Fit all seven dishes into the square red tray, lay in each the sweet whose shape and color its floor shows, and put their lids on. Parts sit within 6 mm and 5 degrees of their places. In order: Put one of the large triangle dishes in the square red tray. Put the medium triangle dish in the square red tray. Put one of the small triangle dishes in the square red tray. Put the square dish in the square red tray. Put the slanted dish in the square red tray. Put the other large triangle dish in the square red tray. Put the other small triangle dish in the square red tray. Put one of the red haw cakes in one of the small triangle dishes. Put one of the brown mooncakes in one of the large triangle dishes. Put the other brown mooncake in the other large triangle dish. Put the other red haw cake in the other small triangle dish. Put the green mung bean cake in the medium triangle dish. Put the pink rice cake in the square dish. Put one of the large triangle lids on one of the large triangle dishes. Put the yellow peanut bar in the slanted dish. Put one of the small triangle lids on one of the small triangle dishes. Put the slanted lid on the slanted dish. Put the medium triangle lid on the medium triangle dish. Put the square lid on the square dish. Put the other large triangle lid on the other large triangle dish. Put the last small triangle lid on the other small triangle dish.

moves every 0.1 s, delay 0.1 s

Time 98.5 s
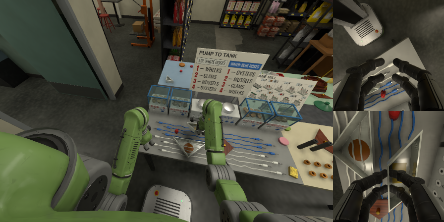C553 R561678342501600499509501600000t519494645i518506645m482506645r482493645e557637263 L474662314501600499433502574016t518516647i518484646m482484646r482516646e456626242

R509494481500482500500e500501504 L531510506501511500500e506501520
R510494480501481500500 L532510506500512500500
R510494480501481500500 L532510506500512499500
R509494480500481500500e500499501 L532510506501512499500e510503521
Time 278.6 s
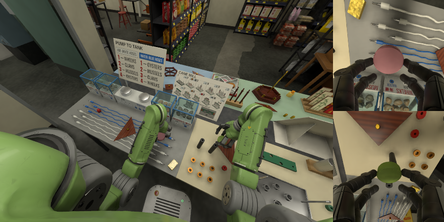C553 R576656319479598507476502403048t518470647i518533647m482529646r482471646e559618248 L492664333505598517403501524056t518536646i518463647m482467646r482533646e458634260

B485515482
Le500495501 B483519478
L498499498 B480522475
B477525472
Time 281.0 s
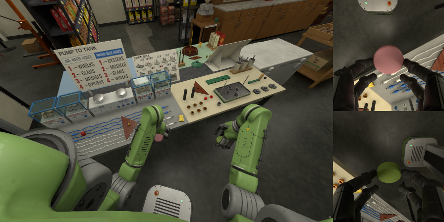C553 R571655317480598508476503403047t518470647i518533647m482529646r482471646e551618242 L487663331506598517403502524056t518536646i518463647m482467646r482533646e451634255

B450559433
B451559433
B451559434
L499499499 B450559434
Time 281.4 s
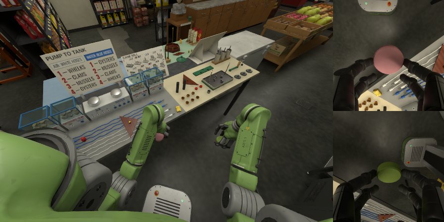C553 R573656318479598507476502403047t518470647i518533647m482529646r482471646e555618245 L490664332506599516403502524056t518536646i518463647m482467646r482533646e454633258

B450558435
B452556436
B453555438
B454553439
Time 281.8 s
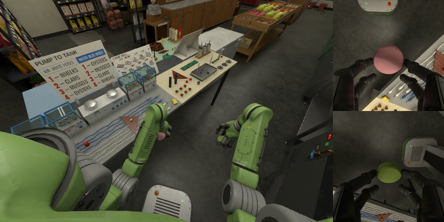C552 R576656320479598507476502403047t518470647i518533647m482529646r482471646e559618249 L492664334506598516403502524056t518536646i518463647m482467646r482533646e458634262

B451555440
B455552443
B458548445
B461545447
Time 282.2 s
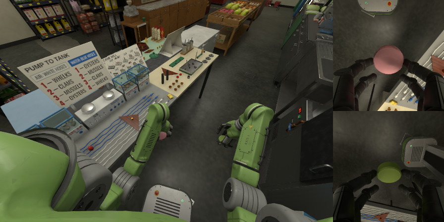C552 R580656322480598507476502403047t518470647i518533647m482529646r482471646e565619253 L496664336506598517403502524056t518536646i518463647m482467646r482533646e464634266

B463543449
B464542452
B465540455
B467537458
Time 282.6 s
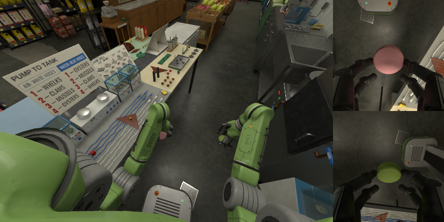C552 R580656322480598507476502403047t518470647i518533647m482529646r482471646e565619252 L496664336506598516403502524056t518536646i518463647m482467646r482533646e464634265

B470534461
B472531463
B474529467
B476526471
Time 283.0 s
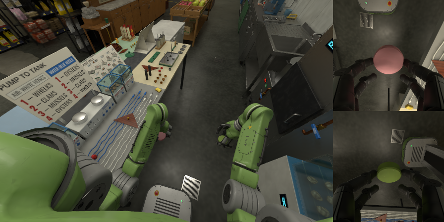C553 R575657319479598507476502403047t518470647i518533647m482529646r482471646e556618246 L491664333505599516403501524056t518536646i518463647m482467646r482533646e456633258

B479523474
B482520477
B485516480
B488513484
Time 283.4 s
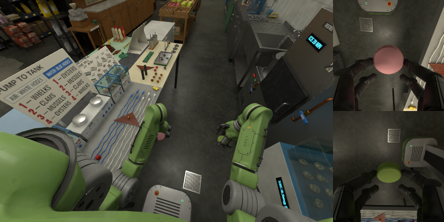C552 R576656320480598507476502403047t518470647i518533647m482529646r482471646e561618250 L492664334506598516403502524056t518536646i518463647m482467646r482533646e460634261

B491510488
B493507492
hold
hold
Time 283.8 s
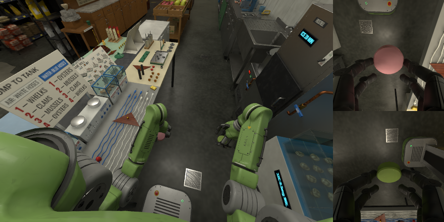C553 R576656319479598507476502403047t518470647i518533647m482529646r482471646e560618249 L492664333505599516403502524056t518536646i518463647m482467646r482533646e459633260

hold
hold
hold
hold
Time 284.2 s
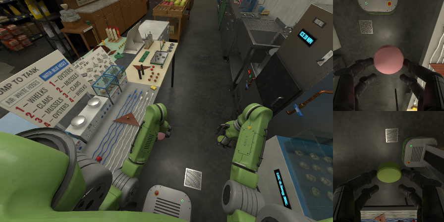C553 R576656319479598507476502403047t518470647i518533647m482529646r482471646e560618249 L492664333505599516403501524056t518536646i518463647m482467646r482533646e459633260

hold
hold
B498500497
B494500490
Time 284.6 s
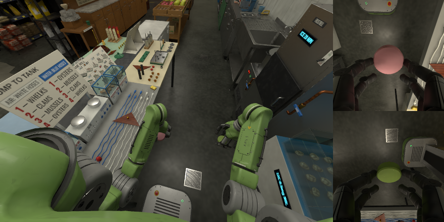C553 R576656319479598507476502403047t518470647i518533647m482529646r482471646e560618249 L492664333506599516403502524056t518536646i518463647m482467646r482533646e459633260

B489500483
B485500476
B481501469
B477501462
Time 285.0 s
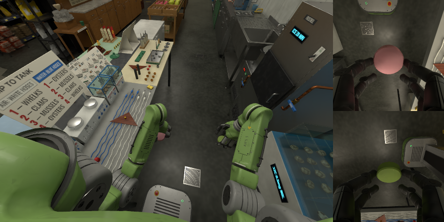C553 R576656319479598507476502403047t518470647i518533647m482529646r482471646e560618246 L492664333505599516403502524056t518536646i518463647m482467646r482533646e459633258

B473501456
B469501450
B465502444
B462502439
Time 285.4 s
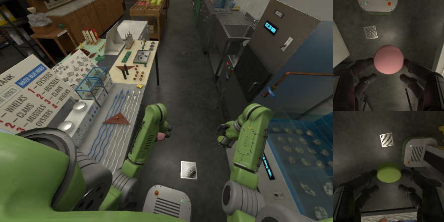C553 R576656319479598507476502403047t518470647i518533647m482529646r482471646e560618245 L492664333505599516403501524056t518536646i518463647m482467646r482533646e459633259

B459502434
B457502429
B454503425
B451504422
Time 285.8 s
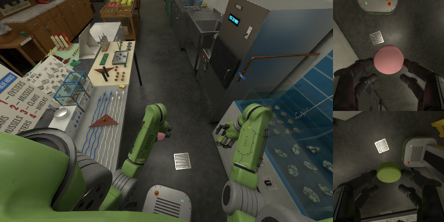C553 R576656319479598507476502403047t518470647i518533647m482529646r482471646e560618245 L492664333505599516403501524056t518536646i518463647m482467646r482533646e459633259

B449504419
B449504416
B448504414
B447504413
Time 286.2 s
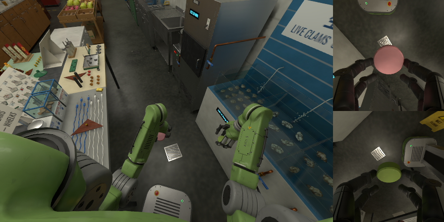C553 R576656319479598507476502403047t518470647i518533647m482529646r482471646e560618245 L492664333505599516403501524056t518536646i518463647m482467646r482533646e459633259

B446504413
B446504412
B446504413
B447504414
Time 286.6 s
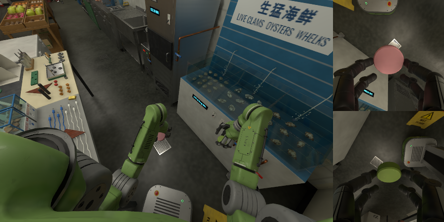C553 R576656319479598507476502403047t518470647i518533647m482529646r482471646e559618245 L491664333505599516403501524056t518536646i518463647m482467646r482533646e459633259

B448504416
B449504418
B451504420
B454503424
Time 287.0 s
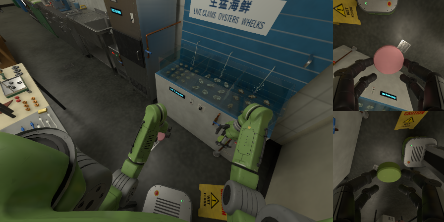C553 R576656319479598507476502403047t518470647i518533647m482529646r482471646e560618246 L492664333505599516403501524056t518536646i518463647m482467646r482533646e459633260

B456503428
B458502432
B461502437
B465502443
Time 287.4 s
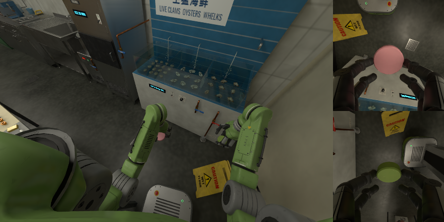C553 R576656319479598507476502403047t518470647i518533647m482529646r482471646e560618247 L492664334505599516403501524056t518536646i518463647m482467646r482533646e459633260

B468502448
B471501454
B476501461
B480500467
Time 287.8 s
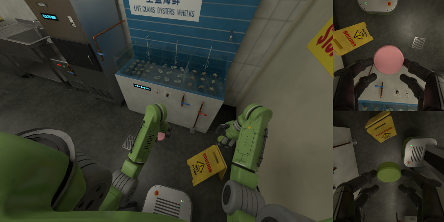C553 R576656320479598507476502403047t518470647i518533647m482529646r482471646e560618250 L492664334505599516403501524056t518536646i518463647m482467646r482533646e459633261

B484500474
B488500481
B493500488
hold
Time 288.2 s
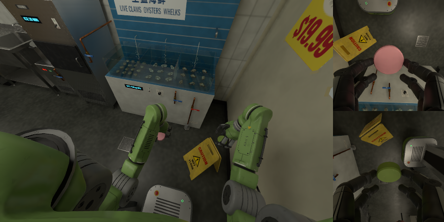C553 R576656320479598507476502403047t518470647i518533647m482529646r482471646e560618250 L492664334505599516403501524056t518536646i518463647m482467646r482533646e459633261

hold
hold
B499500500
B497500500
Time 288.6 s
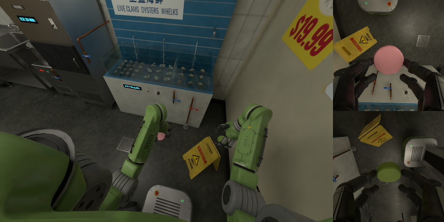C553 R576656319479598507476502403047t518470647i518533647m482529646r482471646e560618249 L492664333505599516403502524056t518536646i518463647m482467646r482533646e459633260

B493500500
B490500500
B486500499
B483500500
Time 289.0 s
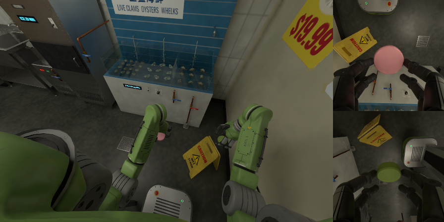C553 R576656319479598507476502403047t518470647i518533647m482529646r482471646e560618248 L492664333505599516403501524056t518536646i518463647m482467646r482533646e459633259

B479500500
B476500500
B473501500
B470501500
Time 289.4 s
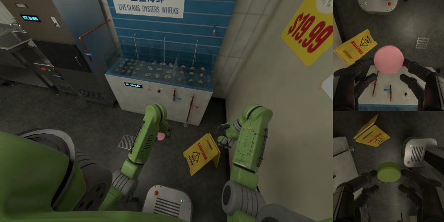C553 R576656319479598507476502403047t518470647i518533647m482529646r482471646e559618247 L492664333505599516403502524056t518536646i518463647m482467646r482533646e458633258

B466500500
B463500500
B460500500
B457500499
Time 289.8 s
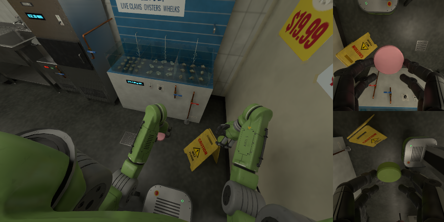C553 R576656319479598507476502403047t518470647i518533647m482529646r482471646e559618247 L492664333505599516403502524056t518536646i518463647m482467646r482533646e458633258

B454500499
B451501500
B449501500
B446500500
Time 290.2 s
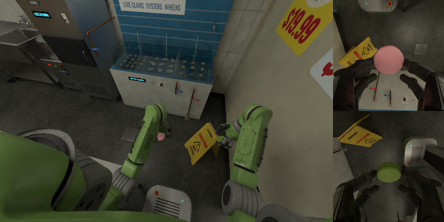C553 R576656319479598507476502403047t518470647i518533647m482529646r482471646e560618249 L492664333505599516403501524056t518536646i518463647m482467646r482533646e459633260

B444500500
B441500500
B439501500
B437501500
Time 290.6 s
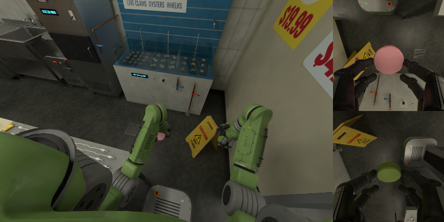C553 R576656319479598507476502403047t518470647i518533647m482529646r482471646e559618246 L492664333505599516403502524056t518536646i518463647m482467646r482533646e458633257

B435501499
B432500499
B431500500
B429500500
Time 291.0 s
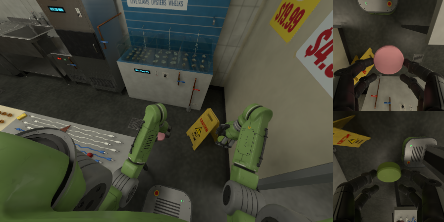C553 R576656319479598507476502403047t518470647i518533647m482529646r482471646e559618245 L492664333506599516403502524056t518536646i518463647m482467646r482533646e458633256

B428501500
B426501500
B426501500
B424500499
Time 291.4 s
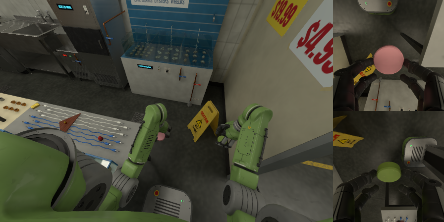C553 R576656319479598507476502403047t518470647i518533647m482529646r482471646e559618245 L492664333505599516403501524056t518536646i518463647m482467646r482533646e458633256

B423500499
B423501500
B423501500
B421501500
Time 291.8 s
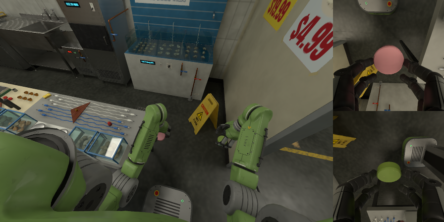C553 R576656319479598507476502403047t518470647i518533647m482529646r482471646e559618246 L492664333505599516403501524056t518536646i518463647m482467646r482533646e458633257

B421500500
B421501500
B422501499
B422501499
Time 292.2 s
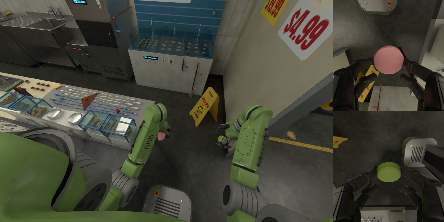C553 R576656319479598507476502403047t518470647i518533647m482529646r482471646e559618246 L492664333505599516403501524056t518536646i518463647m482467646r482533646e458633257

B422500500
B422500500
B423500500
B424501499
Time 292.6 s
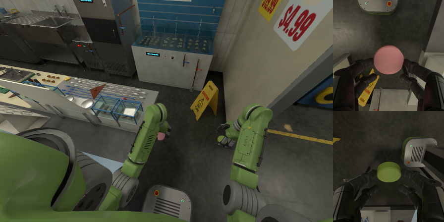C553 R576656319479598507476502403047t518470647i518533647m482529646r482471646e559618245 L492664333505599516403502524056t518536646i518463647m482467646r482533646e458633256

B425501500
B426501500
B427500500
B429500499
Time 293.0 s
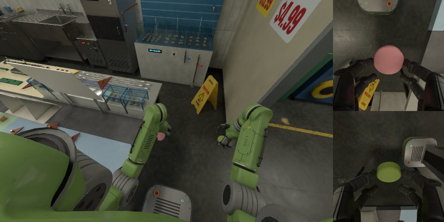C553 R576656319479598507476502403047t518470647i518533647m482529646r482471646e559618246 L492664334506599516403502524056t518536646i518463647m482467646r482533646e458633257

B431501500
B433501500
B434501500
B436500499
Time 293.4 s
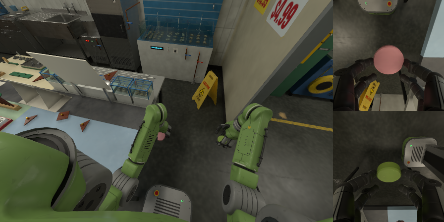C553 R576656320479598507476502403047t518470647i518533647m482529646r482471646e559618247 L492664334505599516403501524056t518536646i518463647m482467646r482533646e458633257

B438500499
B440500500
B443501500
B445501500
